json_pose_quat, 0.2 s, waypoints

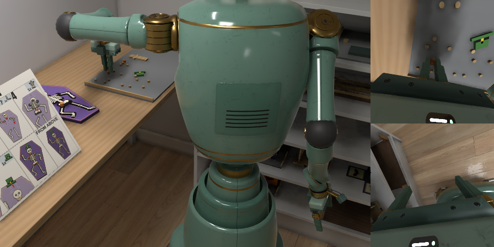R -29 -339 468, 0 -29 -96, -84 52 -16, 110. L 475 473 830, 0 0 -100, -40 -91 0, 13. Base. Camera -1148 197 1648, 83 -2 -56, -3 -100 0
{"right": {"position": [-0.029, -0.339, 0.468], "rotation": [0.072, 0.473, -0.869, 0.130], "gripper": 0.110}, "left": {"position": [0.475, 0.473, 0.830], "rotation": [0.002, 0.978, -0.206, 0.001], "gripper": 0.013}, "base": [0.000, 0.000, 0.000]}

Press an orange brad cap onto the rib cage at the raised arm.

{"right": {"position": [-0.030, -0.340, 0.468], "rotation": [0.070, 0.470, -0.870, 0.131]}, "left": {"position": [0.455, 0.494, 0.840], "rotation": [-0.001, 0.978, -0.211, 0.000], "gripper": 0.000}}
